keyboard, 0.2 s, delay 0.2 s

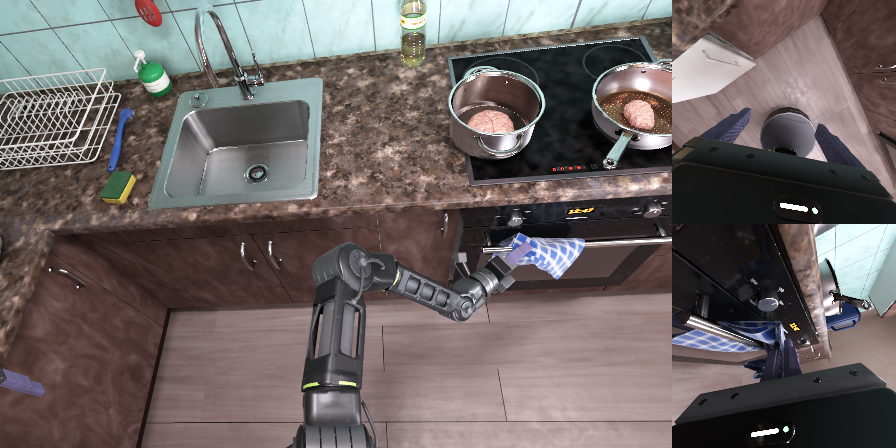R 332 1032 527, 77 20 61, 25 -97 1, 4. L -690 724 115, 0 100 0, 72 0 70, 110. Camera 1826, -12 84 53, 99 15 0

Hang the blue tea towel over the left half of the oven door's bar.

R> a5 f32 s15 k2 q3 x4
